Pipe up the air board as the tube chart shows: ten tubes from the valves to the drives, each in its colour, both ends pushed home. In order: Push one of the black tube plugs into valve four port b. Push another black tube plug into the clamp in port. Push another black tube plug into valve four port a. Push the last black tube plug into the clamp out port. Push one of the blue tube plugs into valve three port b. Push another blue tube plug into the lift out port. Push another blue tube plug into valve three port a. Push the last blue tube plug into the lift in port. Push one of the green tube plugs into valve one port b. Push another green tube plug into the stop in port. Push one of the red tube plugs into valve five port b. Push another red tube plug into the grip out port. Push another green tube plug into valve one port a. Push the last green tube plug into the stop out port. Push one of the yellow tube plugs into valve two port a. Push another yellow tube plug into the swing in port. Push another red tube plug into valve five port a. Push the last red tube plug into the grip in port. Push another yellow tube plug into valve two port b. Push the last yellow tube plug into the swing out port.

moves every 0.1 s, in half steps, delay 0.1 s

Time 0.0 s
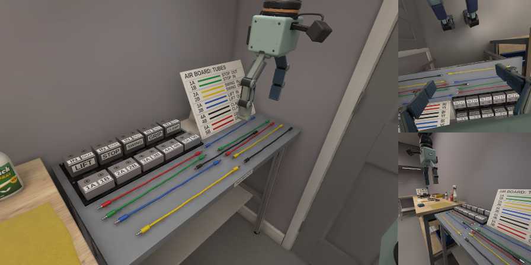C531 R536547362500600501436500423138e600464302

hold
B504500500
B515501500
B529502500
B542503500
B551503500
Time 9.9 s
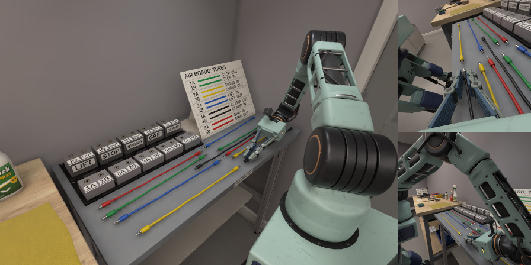C531 R554620418438547437429501571011e584519408

R447456500536506461500
R433462499539508456500
R425468497541510454500
R419472496540510452500
R415476495540510450500
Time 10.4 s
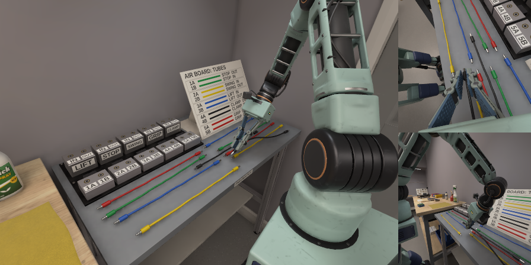C531 R539609418459584464435501576011e564485385

R415480495538510451500e431450400
R415480493535508455500
R411484496533508456500
R404488496532506458500
R399490501532502458500
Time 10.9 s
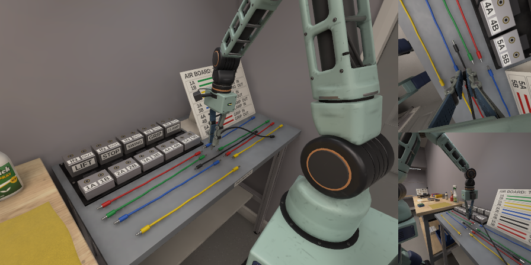C531 R515603417499600498442501581011e543473360

R389492509530496460500
R387496517527490465500
R399498522522484474500
R420500525516482485500
R441504523510484492500
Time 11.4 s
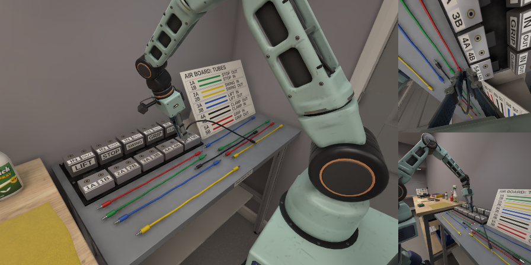C531 R486600420531592524437500578011e515484353

R458508521505488495500
R470508516503492497500
R483508512
R492506506
R500502502500498500500
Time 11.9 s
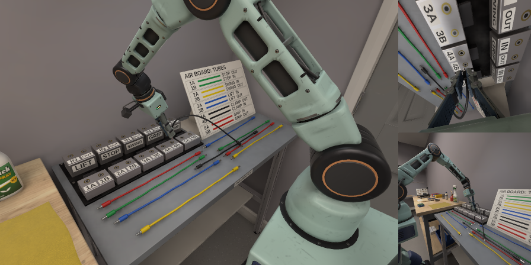C531 R475602425533589532430500572011e507492354

hold
hold
hold
hold
R499504504
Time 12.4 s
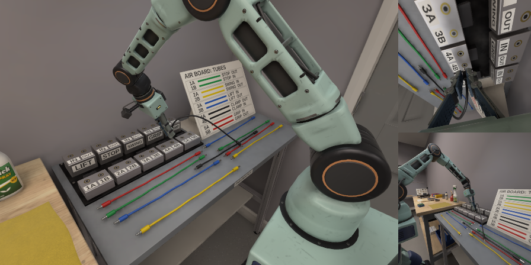C531 R475602425533589532430500571011e507492354

R499506506
R499510504502500500500
R500510500
R500510500
R502510500
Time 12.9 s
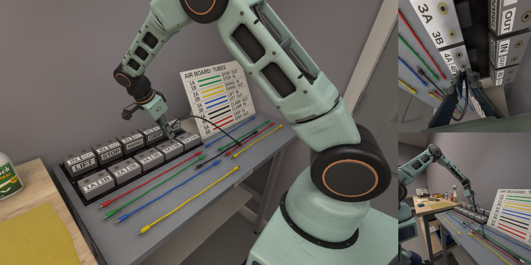C531 R475604426532589533430499571011e506493354

R502512500
R502512499
R500512500
R502514500
R502510500
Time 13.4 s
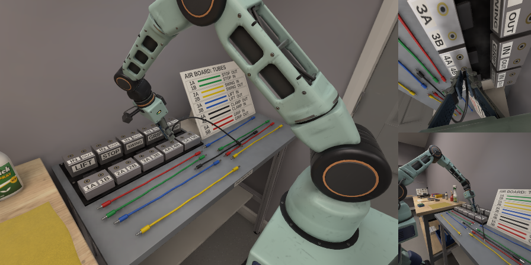C531 R475607426532588533429499571011e505494355

hold
hold
hold
R502510500
R502516499
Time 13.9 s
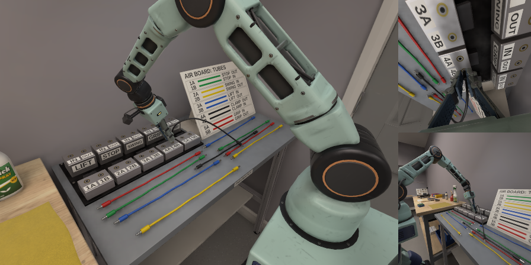C531 R475608426532589533430499571011e505494355

R504520499
R504524499
R504526499
R505522497
hold
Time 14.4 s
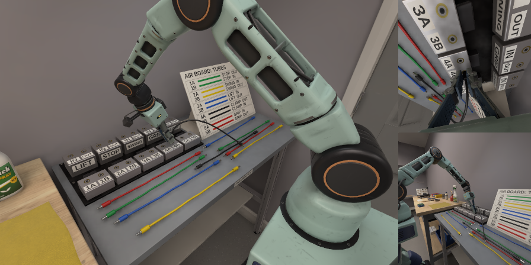C531 R475609426532588534429498571011e503495355

R504520499
R504516499
R502510500
R502504500e509498514
R502502500e509496512
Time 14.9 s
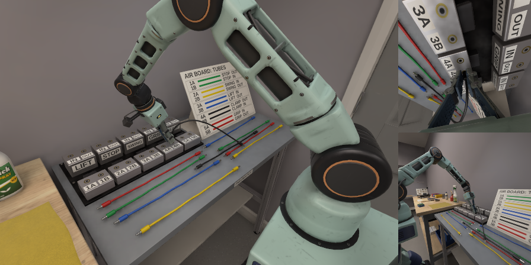C531 R475609426533588534430499571011e503495355

R502502500498500501500e505498505
Re501500502
hold
hold
R502502500498500500510
R502502500498500500509
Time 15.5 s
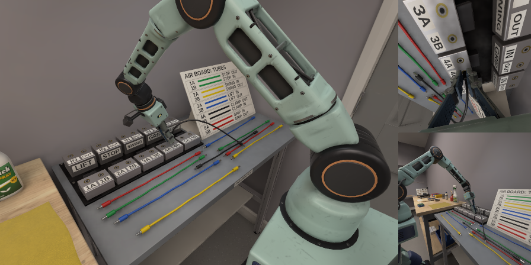C531 R475609426532589533429499571011e505495356

hold
hold
R495488495
R488468483500496502500
R490450473495484505500
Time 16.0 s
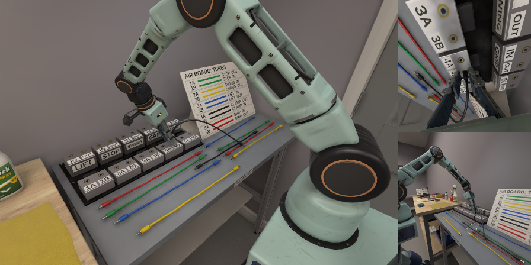C531 R474608425532589533429500571020e505495356

R506444473490468508500
R525446479486454509500
R540452485481446510500
R547462490479444510500
R550468495478442507500
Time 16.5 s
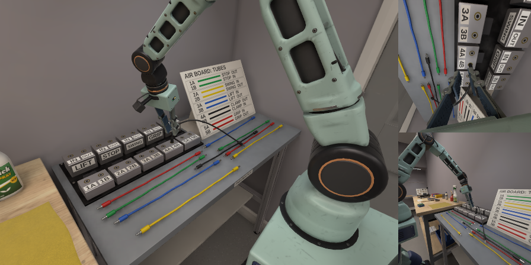C531 R480594419513595530408500539020e523479352

R549474499476444505500
R553478502477442501500
R556482505478442499500
R558486507478442497500
R559490512477442495500
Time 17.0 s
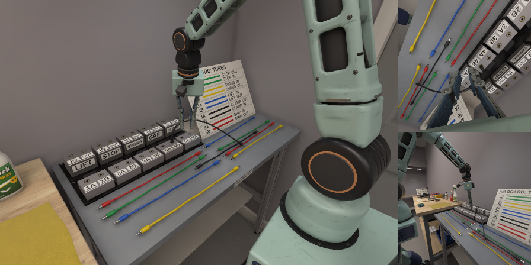C531 R495588419499599512401501486020e543472354

R560496514478442491500
R560502516480442489500
R564504517482440488500
R563508519484442488500
R563512521485442486500
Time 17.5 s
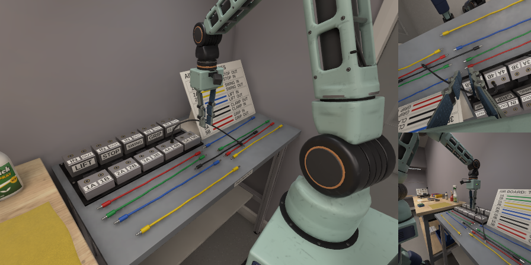C531 R512588423506600494423501436020e548473362

R564516523488442483500
R564520525490440481500
R562526525492440482500
R558528526496442481500
R555532527498442481500
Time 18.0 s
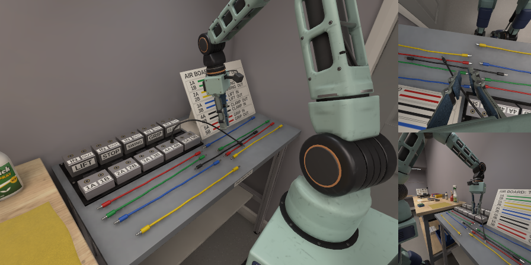C531 R529593429526596492469501405020e548478371

R551536528499440479500
R547540527501444480500
R543540526504444482500
R536538523504450484500
R527532518505460487500
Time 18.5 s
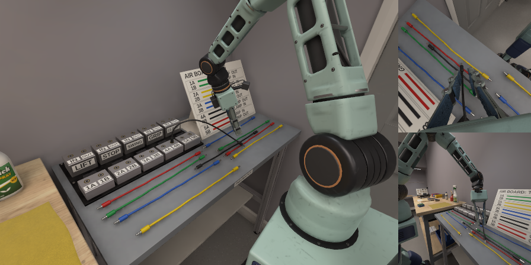C531 R542603437543590510522501402020e546481374

R515524514504474491500
R505508505503488497500
hold
hold
hold
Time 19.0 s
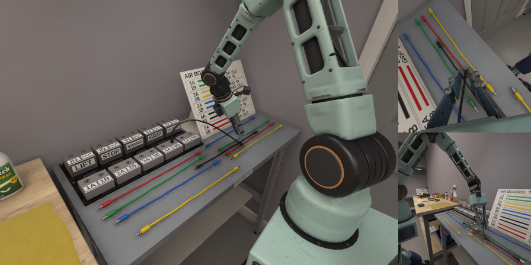C531 R545607439546587519538501407020e544481375

R501510502500516498500
R501520502501532496500
R501528502501534496500
R503528503501528496500
R506528501501520496500e493528531
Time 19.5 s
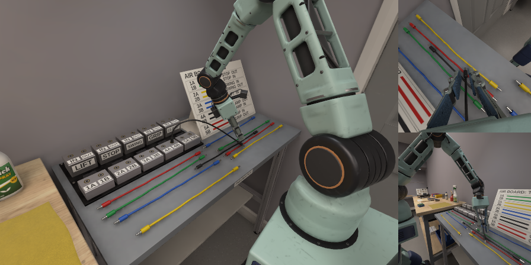C531 R546611440551586510519501402020e541486380

R503528503500514498500e496522526
R503524503
R501518502
R502514500
R502510500
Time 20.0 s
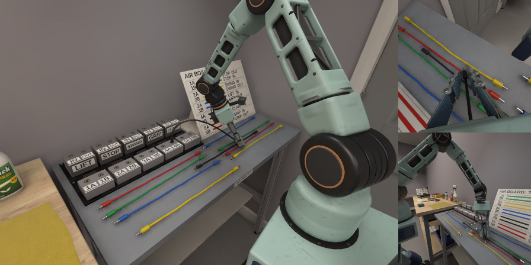C531 R546618440553585506510501401020e539492386

hold
hold
R500500500500500500480
hold
hold
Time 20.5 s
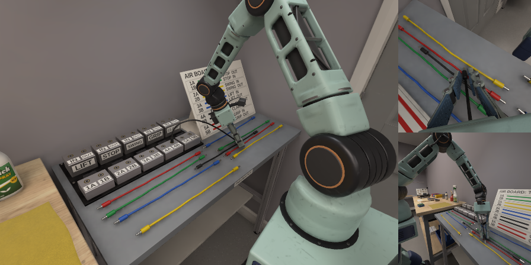C531 R547619440553585506510501401014e539493387

hold
hold
hold
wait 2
R491476502500502502500
R484448507501502504500
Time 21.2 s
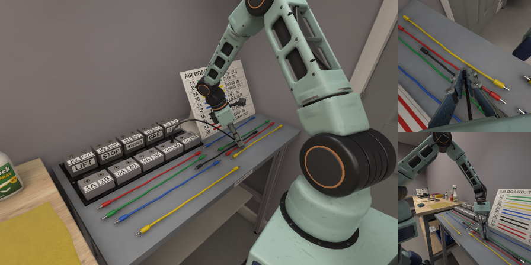C531 R547619440553585506510501401011e539493387

R473426510501504506500
R465418517498508510500
R454412522497510514500
R447406527498510518500
R440404527499512520500
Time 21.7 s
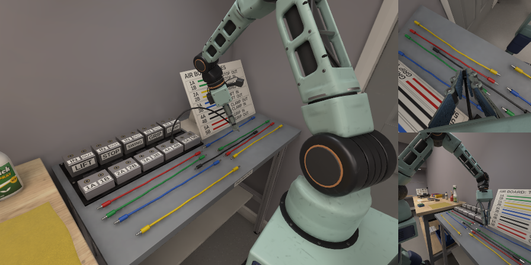C531 R538599444545589503505501400011e543485381

R436402528501512523500
R435408526500514525500
R432408527500514527500
R431410531501514531500
R431412533502514535500
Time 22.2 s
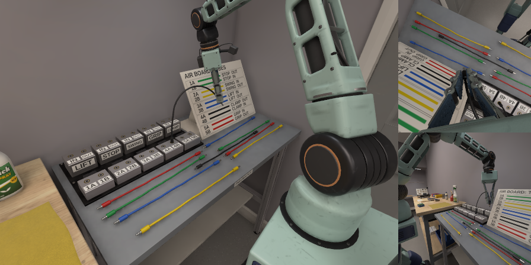C531 R521573451525597500493502400011e547483378

R427416532505514540500
R417428530508514545500
R405464511510514547500
R392500487508512547500
R393534473508510539500
